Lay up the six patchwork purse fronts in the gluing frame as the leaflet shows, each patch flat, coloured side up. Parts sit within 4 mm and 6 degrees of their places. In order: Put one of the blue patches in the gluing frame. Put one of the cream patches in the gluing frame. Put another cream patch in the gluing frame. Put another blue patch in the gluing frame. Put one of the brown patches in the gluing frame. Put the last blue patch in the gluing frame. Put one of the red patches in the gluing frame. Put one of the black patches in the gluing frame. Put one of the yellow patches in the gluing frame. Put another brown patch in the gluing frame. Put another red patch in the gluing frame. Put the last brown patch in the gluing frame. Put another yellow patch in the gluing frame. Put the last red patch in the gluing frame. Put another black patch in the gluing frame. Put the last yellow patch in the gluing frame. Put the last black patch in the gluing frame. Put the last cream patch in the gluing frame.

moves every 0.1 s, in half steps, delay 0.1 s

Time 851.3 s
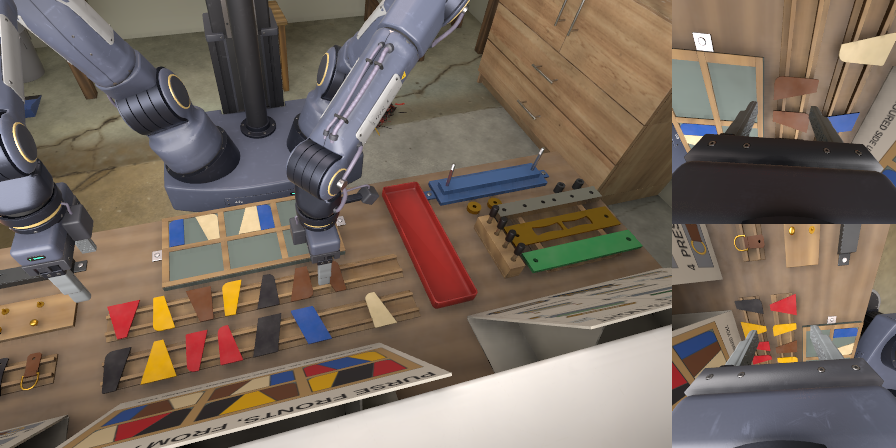C550 R414632337500600500474500597075e389548407 L499662362500600500526500403075e539560414

L528510492
L521516496
L512520497
L504522500
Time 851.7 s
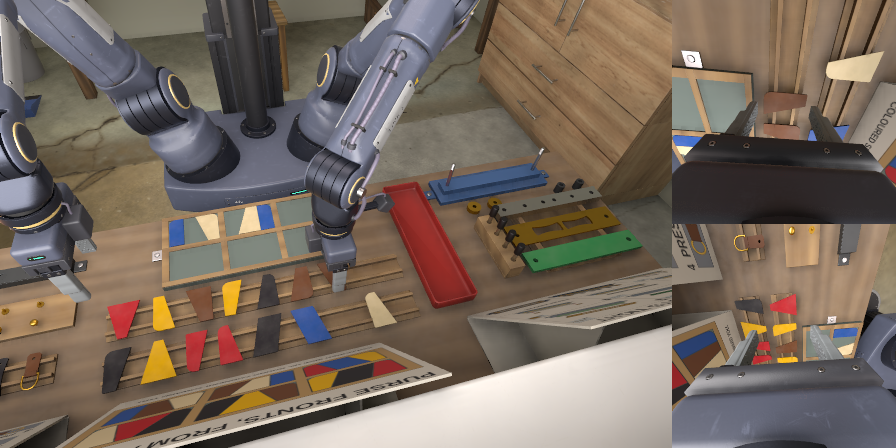C550 R414632337500600500474500597075e389548407 L504664360500600500526500403075e542561413

L500520500e506512487
L499516503
L499512503
L499508503
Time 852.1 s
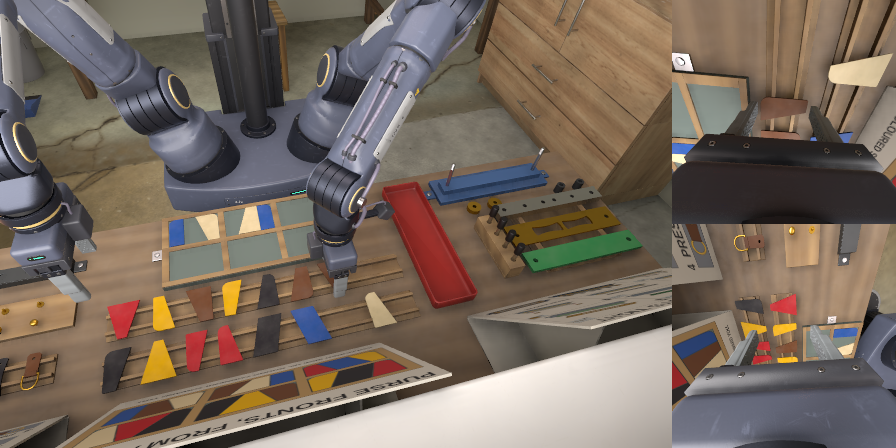C550 R414632337500600500474500597075e389548407 L505669360500600500526500403075e542563411

L499504503
hold
L501500502
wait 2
L499498503500500500490
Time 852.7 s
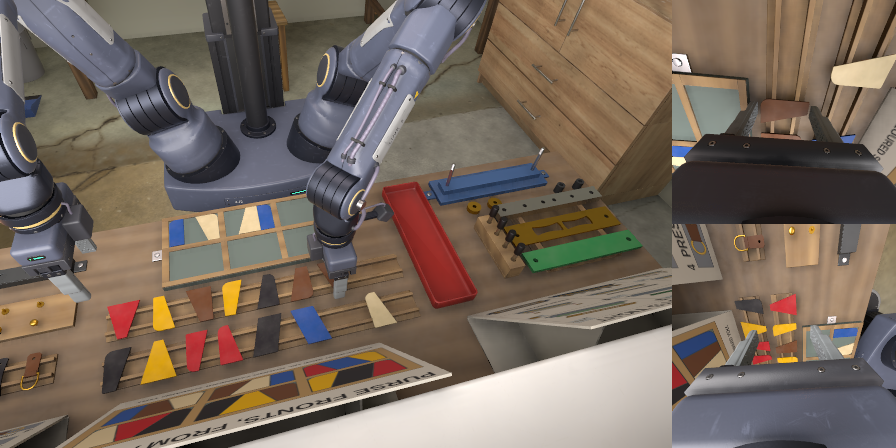C550 R414632337500600500474500597075e389548407 L505670360500600500526500403075e542564410

hold
hold
hold
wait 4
L500488500
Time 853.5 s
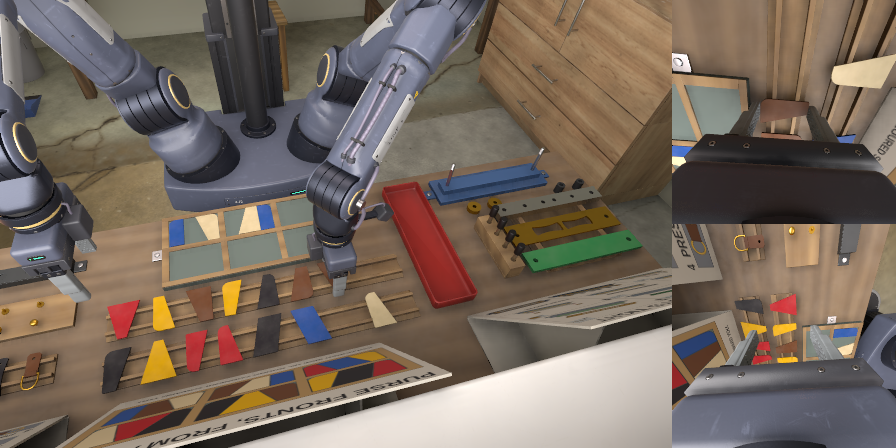C550 R414632337500600500474500597075e389548407 L505670361500600500526500403068e542564410

L499474503
L495466503
L488468508
L470472517
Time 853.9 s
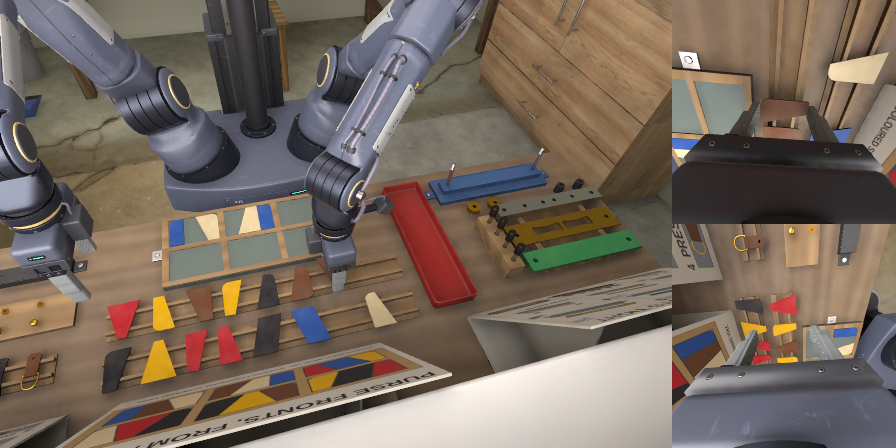C550 R414632337500600500474500597075e389548407 L504665361500600500526500403068e542562413

L451478527
L431484537
L420490542
L414498548
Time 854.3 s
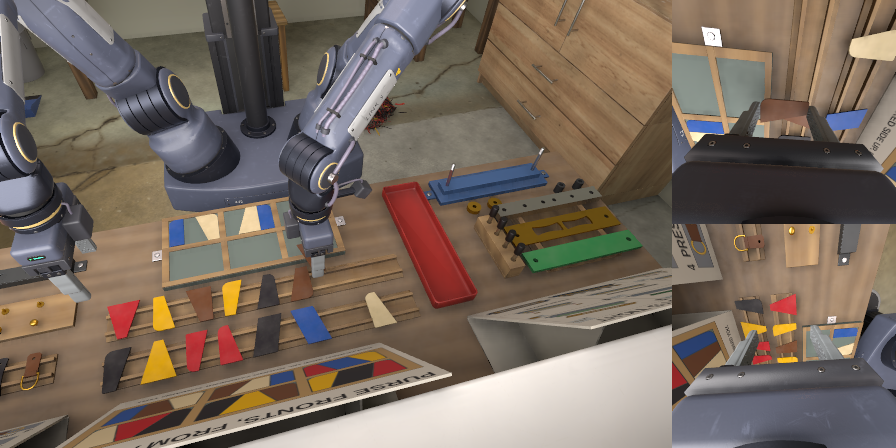C550 R414632337500600500474500597075e389548407 L493661366500600500526500403068e538559414

L417506548498500501500
L428514544
L443520534
L468520520
